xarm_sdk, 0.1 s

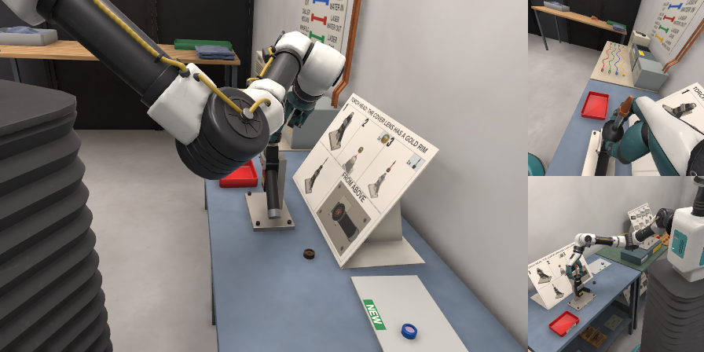R 477 -358 208, -12 35 -93, 96 29 -1, 34, tips 14 24 124, 24 73 125, 6 72 125, -10 40 61, -21 40 55. Base. Camera -329 -638 507, 84 31 -43, 37 -93 6
arm.set_servo_cartesian([477.0, -357.6, 207.6, -179.6, -21.9, 106.9])
arm.set_gripper_position(297)
arm.move_thumb(13.8, 23.7, 124.0)
arm.move_index(24.1, 72.6, 125.5)
arm.move_middle(5.8, 71.9, 124.9)
arm.move_ring(-9.5, 40.1, 61.1)
arm.move_little(-20.6, 39.6, 55.3)
base.move(0.0, 0.0, 0.0)

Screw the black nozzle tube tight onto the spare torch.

arm.set_servo_cartesian([476.0, -356.3, 206.9, -179.5, -21.9, 85.2])
arm.set_gripper_position(167)
arm.move_thumb(17.4, 46.1, 117.9)
arm.move_index(22.7, 58.9, 122.5)
arm.move_middle(5.7, 60.1, 121.2)
arm.move_ring(-9.6, 40.1, 59.1)
arm.move_little(-20.6, 39.6, 53.3)
